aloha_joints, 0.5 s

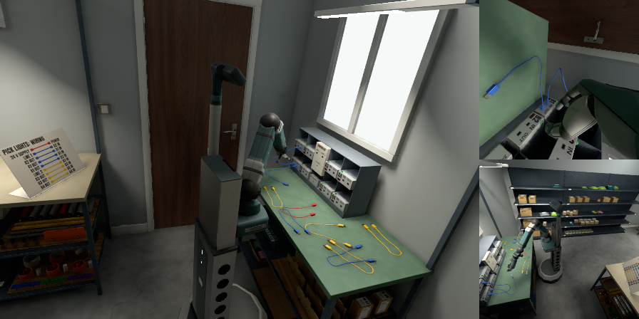R joints -38 27 106 -9 -72, 589 384 201, 80 -10 -60, 3 99 -13, 21, tips 16 22 124, 15 72 125, 6 44 74. Torso joints 637. Base. Camera -515 -910 918, 44 79 -41, 89 -45 10
[-0.669, 0.471, 1.846, -0.157, -1.263, 0.22, 0.016, 0.022, 0.124, 0.015, 0.072, 0.125, 0.006, 0.044, 0.074, 0.637, 0.000, 0.000, 0.000]

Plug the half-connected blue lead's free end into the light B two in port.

[-0.623, 0.391, 2.070, -0.120, -1.267, 0.22, 0.016, 0.021, 0.124, 0.015, 0.072, 0.125, 0.006, 0.043, 0.074, 0.637, 0.000, 0.000, 0.000]
